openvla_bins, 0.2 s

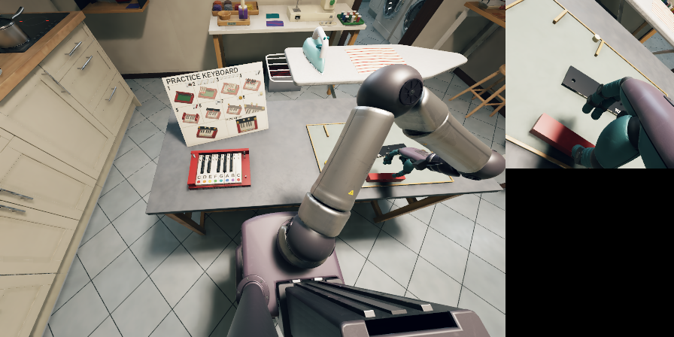R 543 -1 658, -1 51 86, -6 -86 51, 43, tips 15 18 124, 24 76 125, 6 76 125, -10 40 66, -21 39 59. Base. Head -4 60. Camera 667, 0 -50 -87

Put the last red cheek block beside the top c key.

133 128 128 129 129 129 114 128 128 128 128 128 128 128 128 128 128 128 128 128 128 128 128 128 128 128 128
